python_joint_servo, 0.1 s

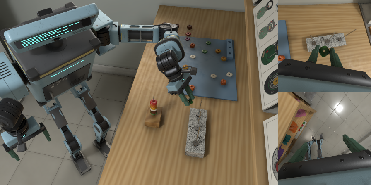R joints 4 133 39 113 127 -81 43, 431 -291 243, 0 0 -100, 0 -100 0, 110. L joints 115 53 -70 104 -120 91 61, 615 330 186, 55 16 -82, 29 -96 0, 33. Torso joints 381. Base. Camera 1048 -246 1055, -53 38 -76, 62 78 -4
right.servo_j([0.065, 2.318, 0.683, 1.964, 2.225, -1.418, 0.756])
right.gripper.move(0.110)
left.servo_j([1.999, 0.931, -1.214, 1.807, -2.092, 1.594, 1.073])
left.gripper.move(0.033)
torso.move(0.381)
base.move(0.000, 0.000, 0.000)

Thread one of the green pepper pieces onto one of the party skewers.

right.servo_j([0.065, 2.317, 0.683, 1.964, 2.225, -1.418, 0.755])
left.servo_j([2.035, 0.750, -1.232, 1.596, -2.155, 1.611, 1.080])
left.gripper.move(0.027)
